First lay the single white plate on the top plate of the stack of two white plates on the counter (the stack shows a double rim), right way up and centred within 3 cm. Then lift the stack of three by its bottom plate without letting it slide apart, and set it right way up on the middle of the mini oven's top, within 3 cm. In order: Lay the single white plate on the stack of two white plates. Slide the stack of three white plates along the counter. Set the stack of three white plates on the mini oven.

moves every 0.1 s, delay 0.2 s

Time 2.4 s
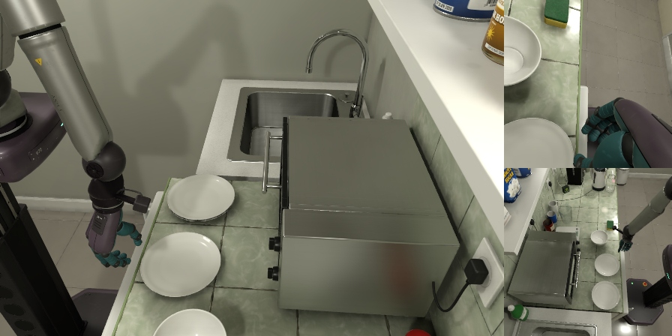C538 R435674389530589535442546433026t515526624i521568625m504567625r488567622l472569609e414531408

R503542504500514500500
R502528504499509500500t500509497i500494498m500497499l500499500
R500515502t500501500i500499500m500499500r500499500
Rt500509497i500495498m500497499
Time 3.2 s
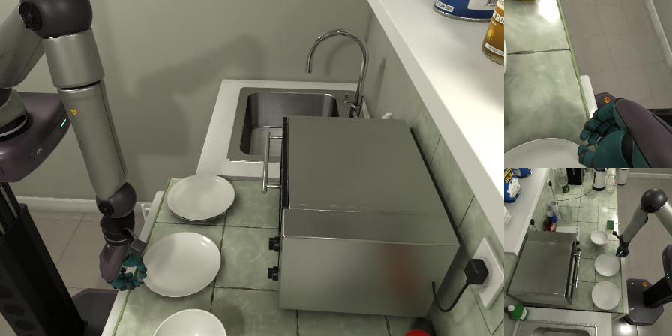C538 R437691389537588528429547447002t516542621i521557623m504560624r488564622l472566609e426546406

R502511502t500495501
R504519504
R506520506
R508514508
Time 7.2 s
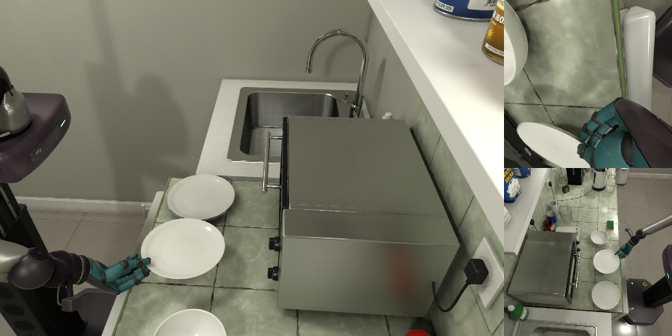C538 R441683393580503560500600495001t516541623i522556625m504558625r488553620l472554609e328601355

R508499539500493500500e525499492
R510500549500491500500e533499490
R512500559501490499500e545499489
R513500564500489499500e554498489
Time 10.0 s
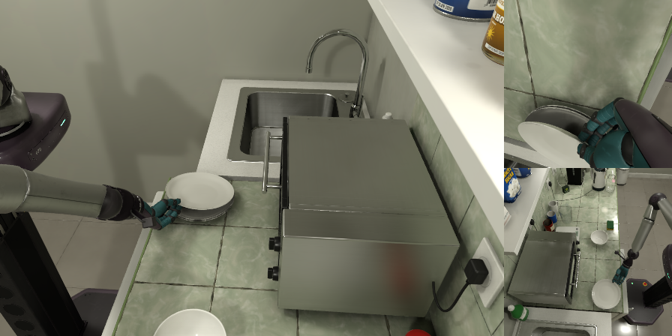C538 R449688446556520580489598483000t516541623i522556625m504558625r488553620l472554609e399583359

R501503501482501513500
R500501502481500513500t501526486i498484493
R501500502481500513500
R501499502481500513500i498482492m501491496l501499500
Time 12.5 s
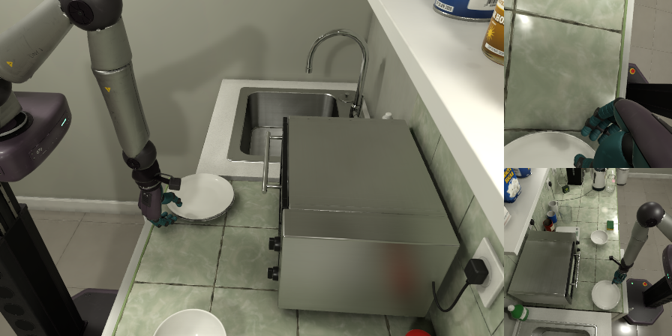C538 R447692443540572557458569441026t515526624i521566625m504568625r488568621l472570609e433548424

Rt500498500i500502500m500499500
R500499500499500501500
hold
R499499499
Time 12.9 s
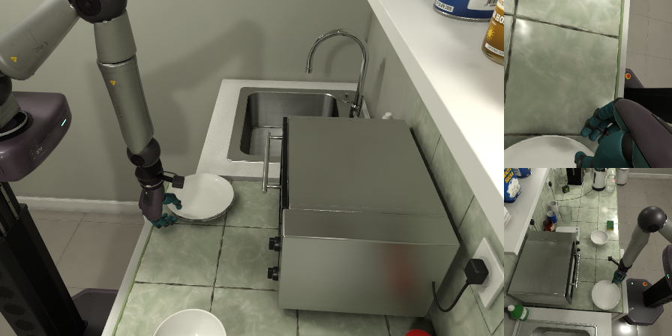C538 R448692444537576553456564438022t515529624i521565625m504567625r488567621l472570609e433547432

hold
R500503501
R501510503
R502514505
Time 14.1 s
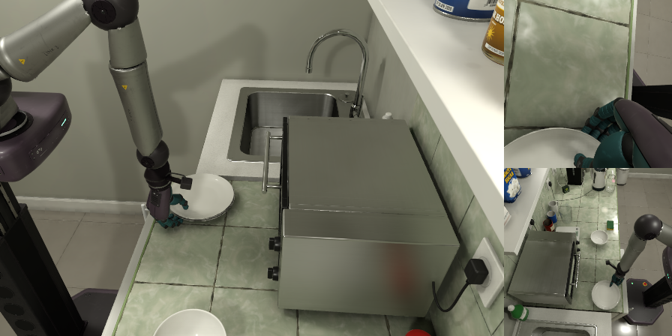C538 R452697449537577553456564437025t515527624i521567625m504567625r488567621l472570609e436552439

Rr499500500
Rm500500501l500495500
Rt500503500m500499500r500501500l500494500
R500499501t500503500m500499500l500494500
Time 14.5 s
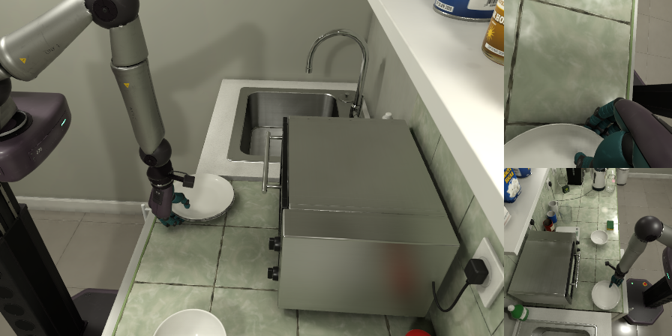C538 R452697449536577552456564437023t515530624i521569625m504568625r487568622l472565609e436552439

Rm500499499l500494500
Rt500503500l500494500
Rl500497500
Rt500502500m500499500l501500500
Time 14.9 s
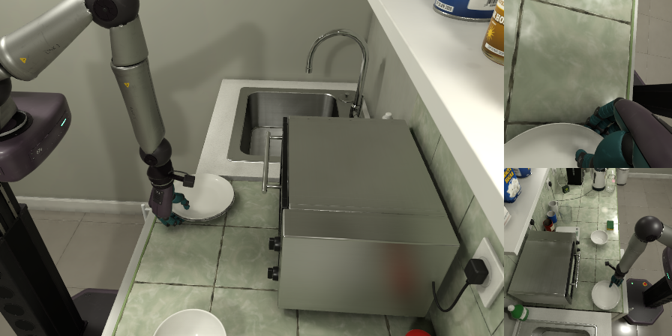C538 R453697450536577552456564437021t515533624i521569625m504569625r487569622l472559610e436552439

Rt500502500
Rt500502500l501500499
Rt500502500
Rt499500500i500499500l500506499
Rt500507497i500495499m500497499r500498499
Rt501516494i500490498m500494498r500497499
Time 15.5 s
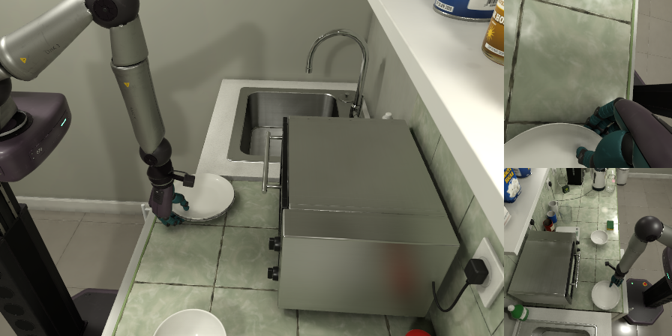C538 R453697450537577552456564437017t516537624i521569625m504569626r487569622l472559609e436552440

Rt503521491i500487497m500492498r500496499
R500499500t502516493i500488497m500493498l501500500
Ri499487496m501492497
Rt501511495i499487496m501491497r501496499
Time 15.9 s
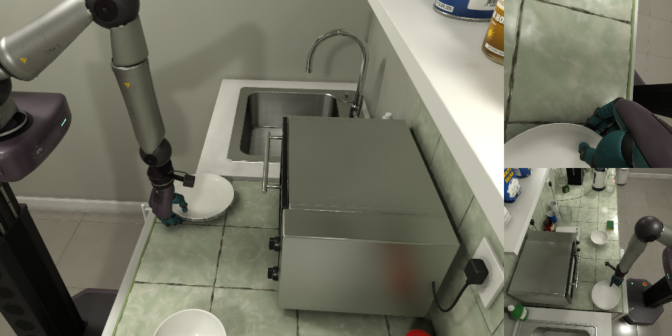C538 R453697450537577552456564437008t516544621i521567625m504568625r487567621l472565609e436552439

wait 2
Rr500496499
Rm500492497
hold
R499499499
R497499495
R495499490i500487496
R492499482500499500500m500492497r500496499
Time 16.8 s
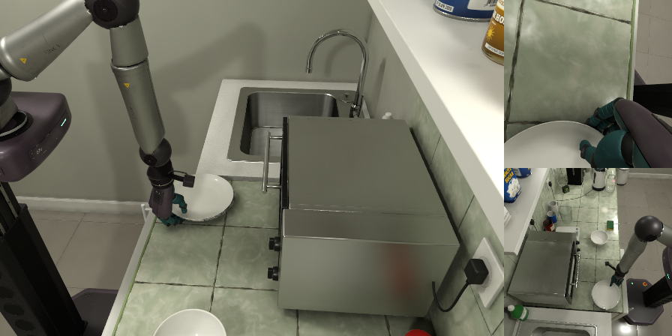C538 R453697450537577553456564437006t516545621i521566625m504567625r487567621l473565609e436552439

R488498475500498500500
R484498469t502513495
R482498464500497500500
R481498460500497501500
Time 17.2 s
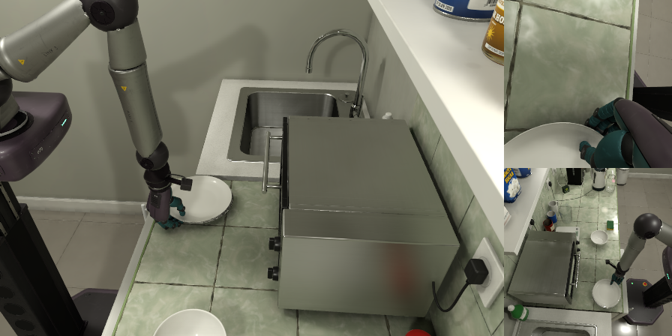C538 R451697444536576553457565437007t515544621i521565625m504566625r487566621l473565609e436552431

R480498457500497501500r501496499
R480498457500497501500
R479498457500497500500
R480498457499497500500
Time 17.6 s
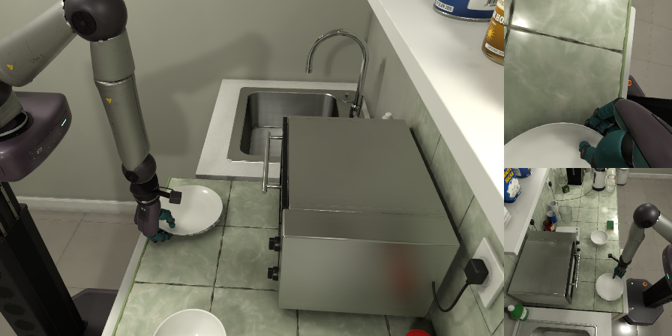C538 R445697431534576555459565435007t515544621i521565625m504566625r488566621l473565609e433551416

R479498457499497500500
R480498458499497500500
R480499459500497501500
R482499463500497501500i499488496
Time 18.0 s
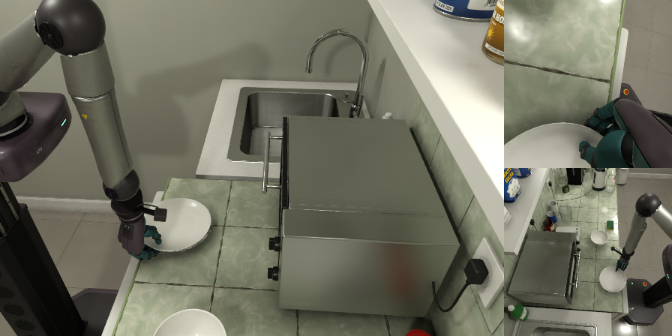C538 R438697417532576556462565434007t516544621i521565625m504566625r488566621l473565609e428551402

R484499467
R487498473500498500500
R490498479
R493498487499499500500
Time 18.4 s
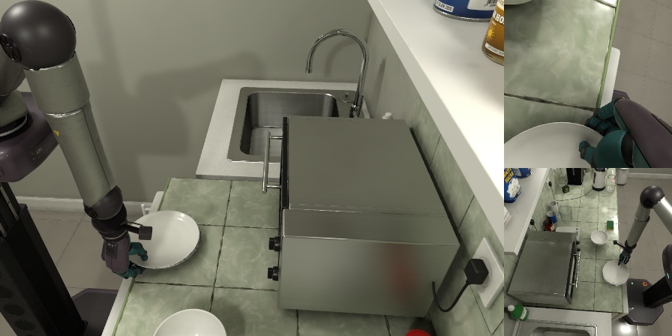C538 R433697405530576557464565433007t516544621i521565625m504566625r488566621l473565609e421551390

Rm500492497
hold
hold
Rt501513495m501492497
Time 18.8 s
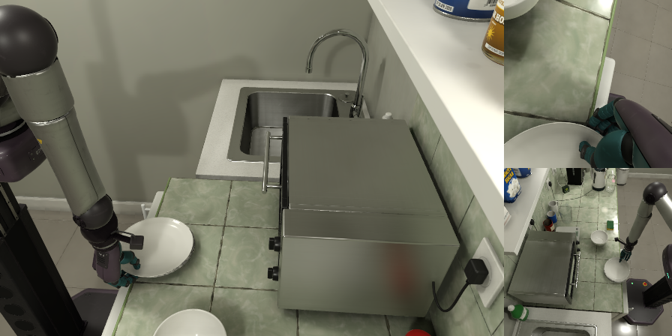C538 R431697400530576557465565432007t516544621i521565625m504566625r488565621l473565609e419551388

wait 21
Rt501512495
Rm500492496
hold
hold
hold
hold
hold
Rm500492497
R499499500t501506498i500494499m500496499r500498499
R499500500t500499500i500501500m500501500r500501500
Rt500497500i500502500m500502500r500502500l500503500
R498500500501501500500t500499500i500500499m500500499r501500500l500501500
R493501501504506498500t500498500i500501499m500501499r500501500l500503500
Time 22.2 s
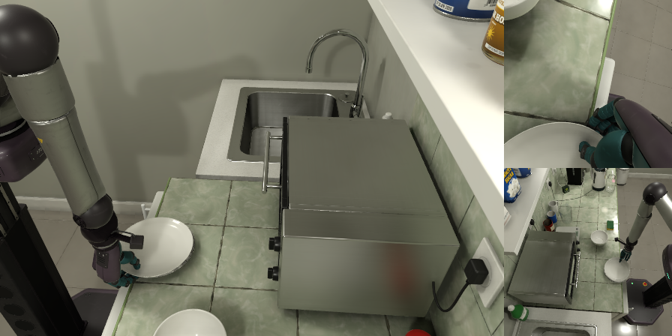C538 R431697400530577557465564432009t515543622i521567626m504568626r488567622l473565609e419551388

R487503502508512496500t500494501i500504500m500504500r500505500l500505500
R483503504510516493500t500483502i500508500m500508500r499508500l500507500
R484502505511518492500t499480502i500505501m500504500r500503500
R486502509511518491500i500504501m500499500
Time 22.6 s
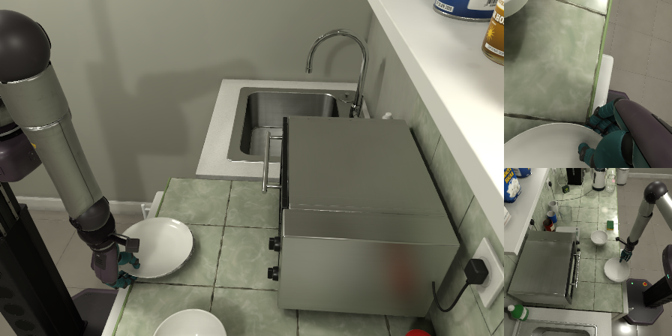C538 R429697401537573558461569439016t516538622i521569625m504570625r488570622l473569609e411554378

R488503511510519491500t500494500i500504501m500497500r500498500e451524459
R489503513510519490500t500499500i500499500e451527463
R491502514509519489500e449530466
R493501515509518489500i500498500
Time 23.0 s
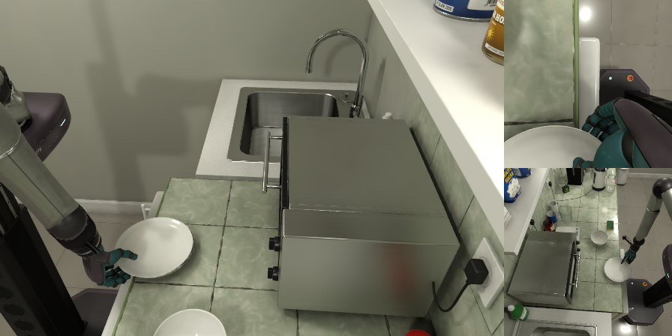C538 R425698403556561556457579457036t515522624i521573625m504571625r488572622l473573609e395561364

R494501515508518489500
R496502515507518488500
R498502515506517488500
R501501512504512491500
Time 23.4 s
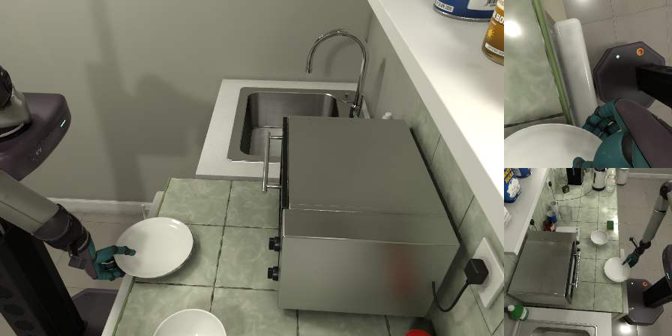C538 R423698407574547548460588475034t515522624i521571625m504571625r488572622l473573609e377573354

R503500508
R503500504501502499500
Rt500504500i500495500m500495500r500495500l500495500
R499502500
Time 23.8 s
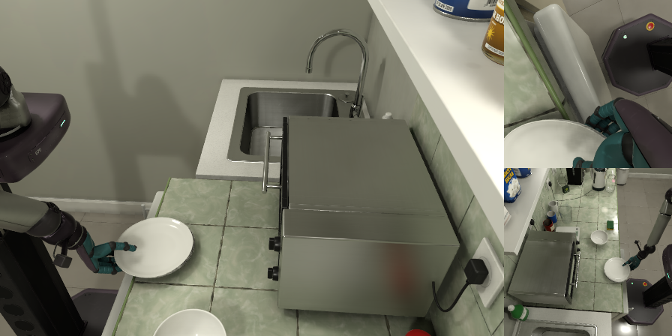C538 R424698411584537539466593484034t515522624i521571625m504571625r488572622l473573609e369582351

R497503499t500504500i500495500m500495500r500495500l500495500
Rt500504501i500501500m500501500r500500499l500496500
Ri500502500r500501500l500496500
Rt500504500l500496500
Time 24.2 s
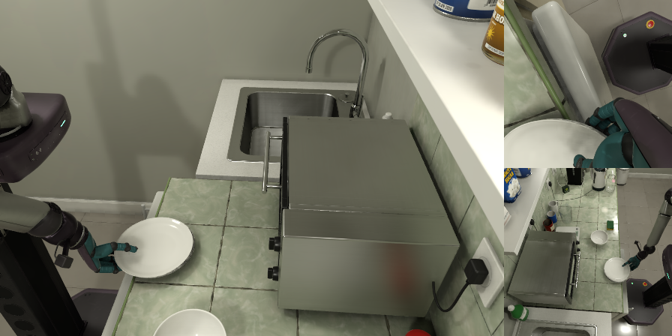C538 R424699411584538539466593484026t515526624i521567626m504567626r488567622l473568609e369583350

Rt500506500l500496500
Rt500506500l500496500
Rt500505500l500496500
Rt500505500l500496500
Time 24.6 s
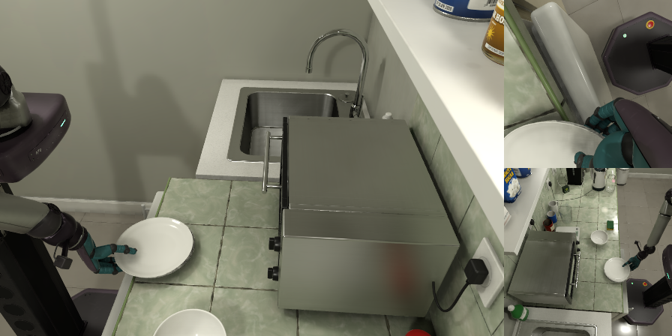C538 R424699411584538539466593484023t515531625i521570626m504570626r488569622l473563609e369583350

Rt500506500l500501500
hold
Rt500505500
Rt500505498i500496499m500498499r500499500l500503500
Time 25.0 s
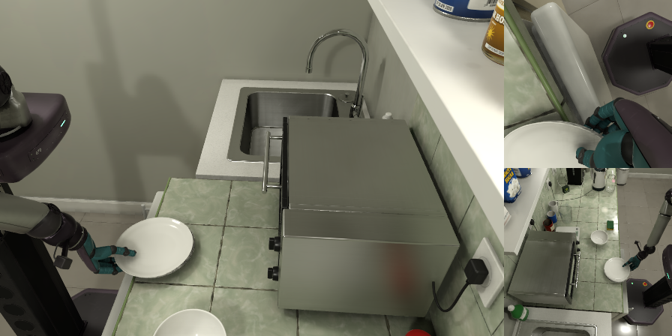C538 R424699410584538539466593484017t515537625i521570626m504570626r488569622l472562609e369583350

Rt502518492i500489497m500494498r500497499
Rt504532483i499482495m501490497r500495499
Rt506540475i499479492m501489496r500494498l500499500
Rt506538476i499479492l500498500
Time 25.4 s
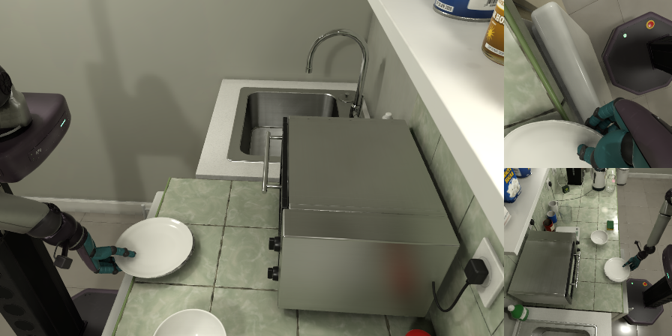C538 R424699411584537539466593484009t515542624i521566625m504566624r487566621l472565609e369583350

Rt506537477i499479492m500490496r501495499
hold
Ri499478492
Rr500494498l501500500
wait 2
Rl500499500
Rt506536478
hold
R499500501501500499500l500500499
R499499501502500494500l500501500
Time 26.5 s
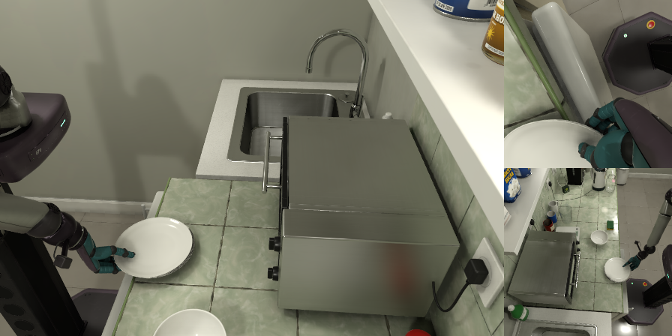C538 R424699411584537539466593484008t515543623i521565625m504566624r487565621l473563609e368583350

R499497501504500489500l501500500
R500493501506500484500l500499500
R501488501507500482500t505535478
R503483502507500481500i499478491
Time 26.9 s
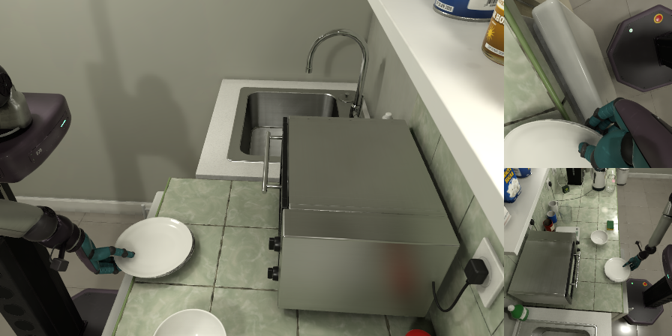C538 R424698411587527541476596488007t515544623i521566625m504566624r487565621l473564609e353590350

R504480502505500481500r501496499e415539530
R506478503504500484500l500501500e443525524
R508477504503500486500t504533480i500475491m501489496e469513515
R509477506503499490500e492500504
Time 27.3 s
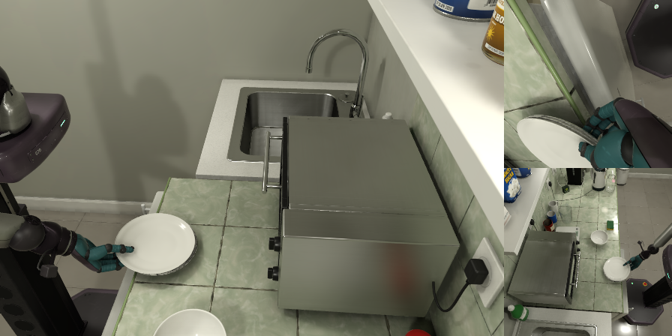C538 R425691411591506542496600494007t516545623i520568625m504567624r488564621l473563609e326601356

R511475507l500499500e511488495
R510479507502500496500e516485492
R507486506m500488496
Rl500501500
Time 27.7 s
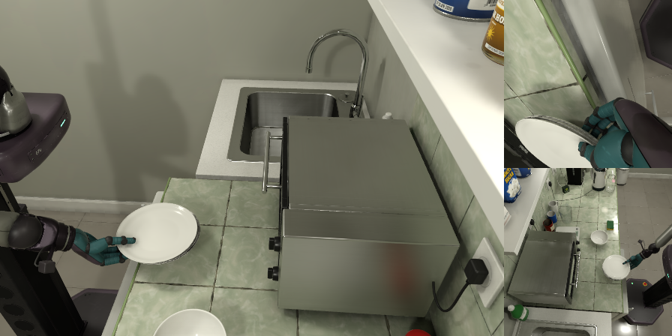C538 R428684412591499542503600496008t516544623i523567625m504567624r488564621l473563609e330596354

R501497503
hold
Rt503532481l500499500
hold
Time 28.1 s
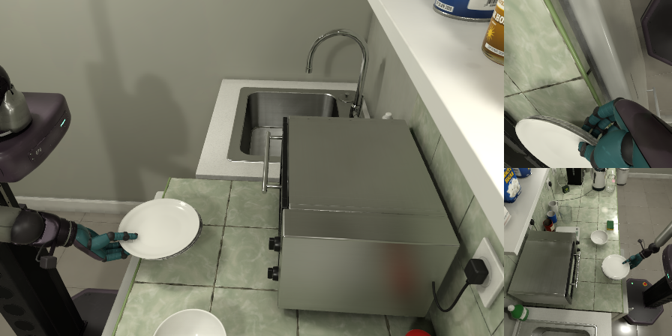C538 R429683412591499542503600497008t516544623i523567625m504567624r488565621l473564609e332595354

hold
Rl500501500
hold
Rr500495499
Rl500499500
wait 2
Rl500501500
Rr500495498
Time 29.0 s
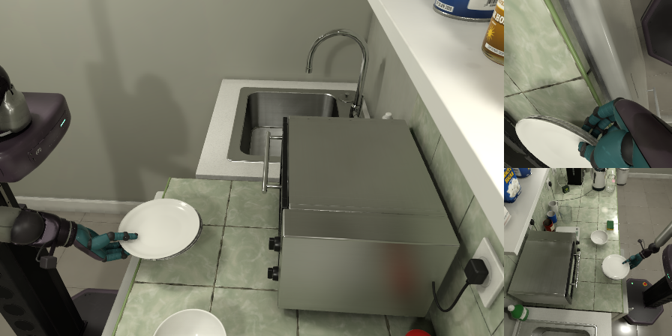C538 R429683412591499542503600497008t516544623i523567625m504567624r487564621l473564609e332595354

hold
Rl500499500
hold
Rt503531482
Rl500501500
hold
Rt502531482r501495499
Rl500499500
hold
Rl500499500
Rl500501500
Ri497475490r500494498
hold
Rl500499500
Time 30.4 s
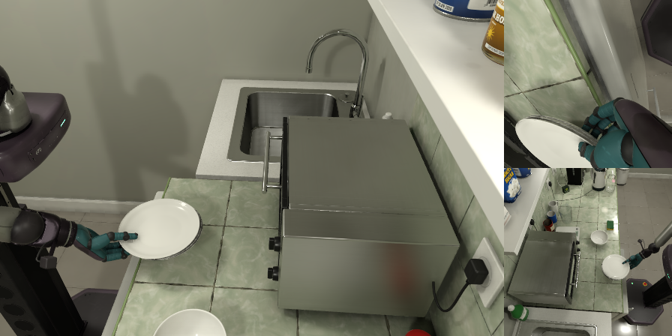C538 R429683412591499542503600497008t516544623i523567625m504567624r488564621l473563609e332595354

Ri501474491
Rl500499500
Rl500501500
hold
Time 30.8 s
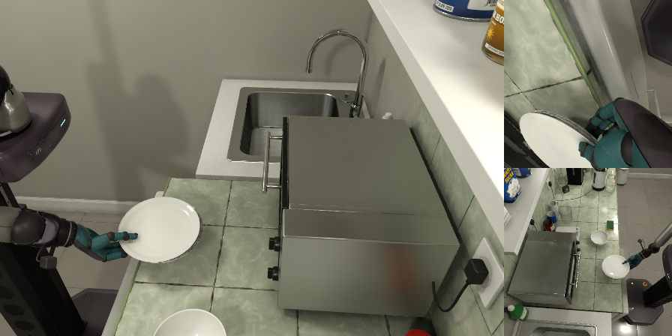C538 R429683412591499542503600497007t516544623i519568624m504566624r488562620l473563609e332595354

Rt502530483
Rl500499500
hold
Rl500499500
Rl500501500
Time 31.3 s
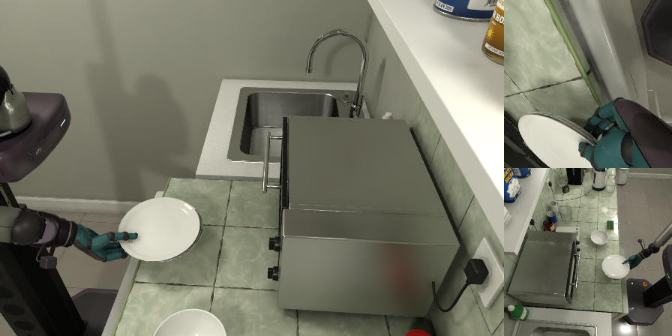C538 R429683412591499542503600497008t516544623i520568624m504566624r488562621l473564609e332595354

Rt501530483i500474490
hold
Rl500499500
hold
hold
Rl500501500
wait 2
Rl500499500
hold
Rm501488495l500499500
Rl500501500
R503493503t500529483e496501501
R506484503t500529484e506490497
R511471504l500499500
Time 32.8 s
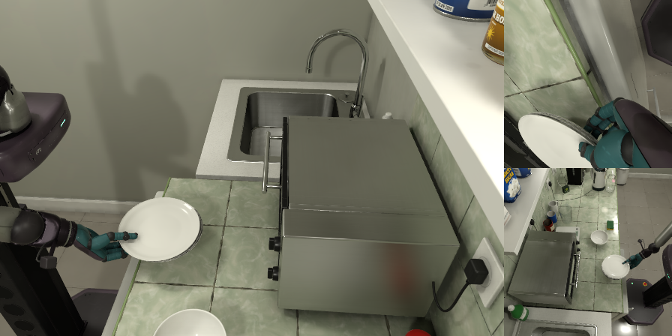C538 R429683412591499542503600497008t516544623i519568624m504566624r488562621l472563609e332595354

R515460504501501497500
R519451504
R521444504501502497500l500501500
R523440505
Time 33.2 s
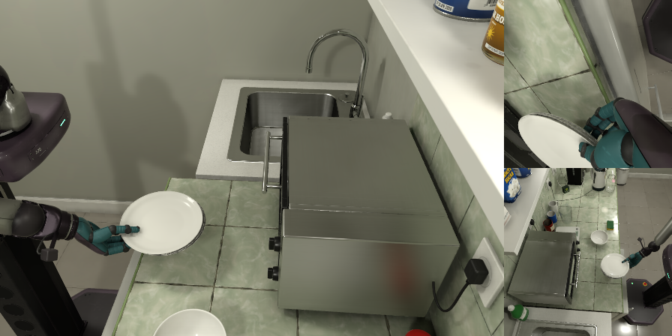C538 R432674413591499541503600497008t515544623i519567624m504566624r488562621l472563609e340582352

R524439505501502497500e519441513
R526440505501502497500l500499500e517442518
R529441505501503497500e516444522
R532443505501503497500
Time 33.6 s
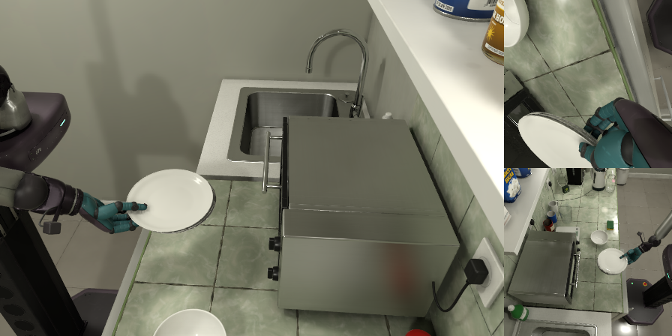C538 R440654414592499539503600496008t515544623i519567624m504566624r488562621l472564609e349560356

R536446506500503497500l500501500
R541450506500503497500
R547456506500504497500i501474490
R552463507501505497500l500499500
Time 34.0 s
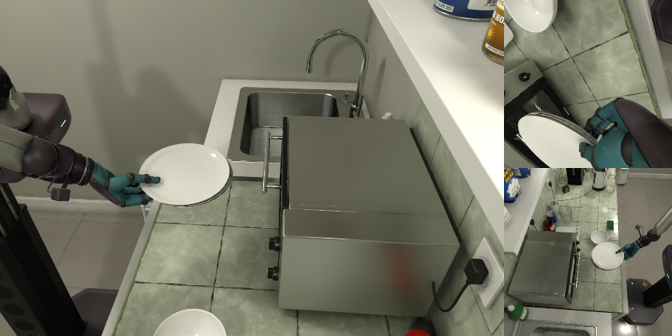C538 R452636415593499536503600496008t515544623i519567624m504566624r488562621l472563609e357540367

R557471508501505497500
R560479508501505497500i498475491l500499500e553484524
R562487508501505497500i497476491l500501500
R562492508501506497500
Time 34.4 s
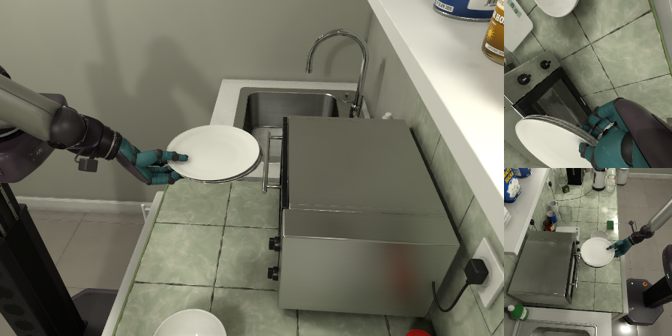C538 R470624417595499531503600496008t515544623i523567624m505566624r488563621l472563609e372530377

R562495508501506498500t502530484i498475491
R562497507500506498500l500499500
R563498507500506498500
R563498507500506498500i499474490
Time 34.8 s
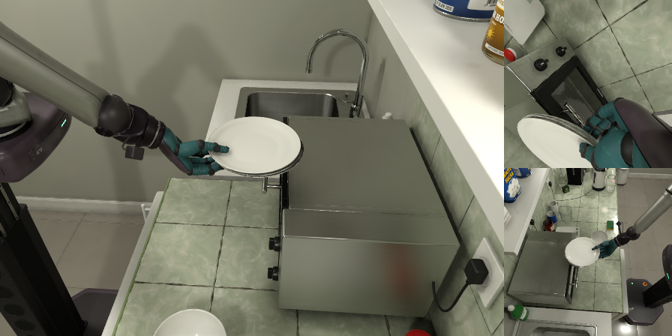C538 R492622420597498525503600496008t515544623i521567624m504567624r488563621l472564609e391529386

R563498507500506498500l500501500e548510531
R562498507500506498500e546512534
R563498507500506497500e544514536
R561497506500505497500t503529484l500499500
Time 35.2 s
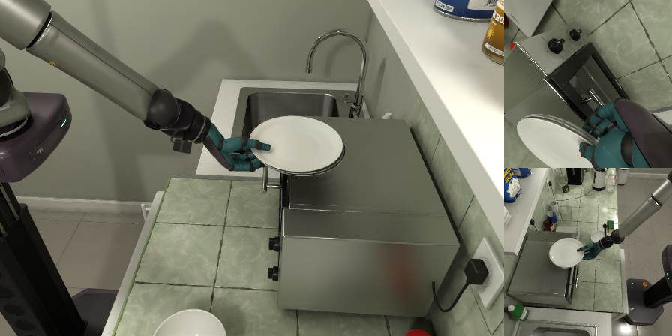C538 R514623423598498518502600496008t515544623i522567625m504567624r488563621l472563609e408531398

R557497505500505498500
R549497504500505498500
R540497503l500501500
R528499501500503500500
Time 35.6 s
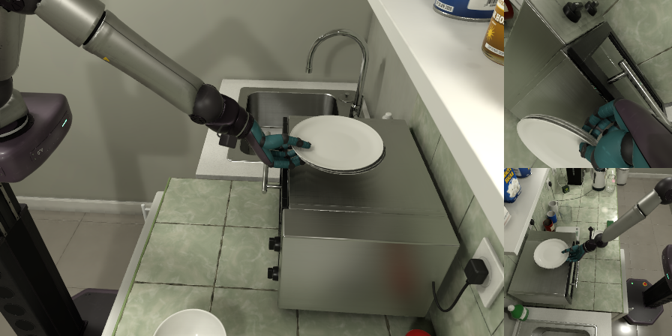C538 R535623426599498513502600496008t515544623i522567625m504567624r488563621l472563609e420536411

R515503499500502506500
R505506498500501512500
R501504499500501515500l500499500
R500501499501501516500t503529484
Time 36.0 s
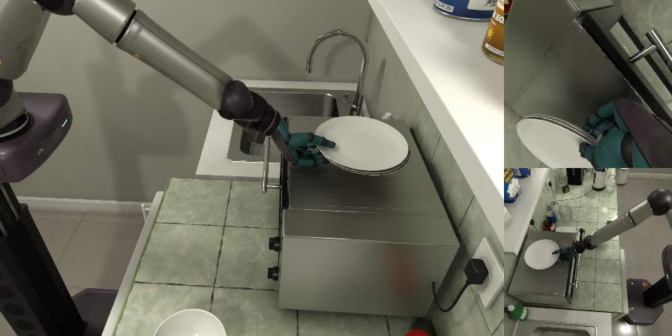C538 R544625427599504510497600496008t515544623i522567625m504567624r488563621l472564609e426538423

R500501499501501517500
R500501499501501517500l500501500
R500501499500501516500m500488495
R499503498500501517500t504530483
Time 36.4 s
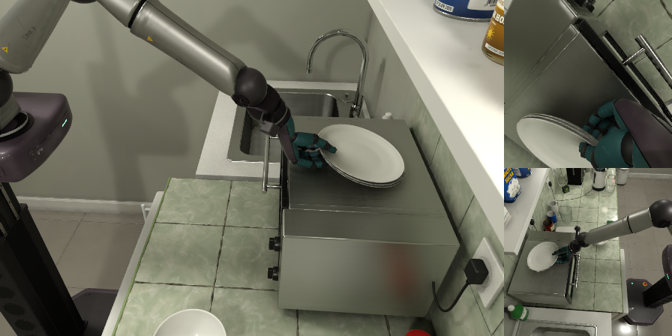C538 R545627427596525509475597496007t515544623i522566624m504566624r488563621l472563609e428539437

R499505498499500518500i498476490r501494498l500499500
R499504498499500516500
hold
R498502498500500505500t505529484l500501500
